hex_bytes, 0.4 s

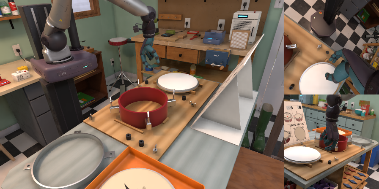R 44 344 912, 49 79 -37, -63 62 47, 44, tips 15 18 124, 24 76 125, 6 77 125, -10 40 66, -22 39 59. Base. Camera 469, -2 50 87, 100 5 0

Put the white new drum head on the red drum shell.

66A9339878008008008A7800800800800800800800800800800800800800800800800800800
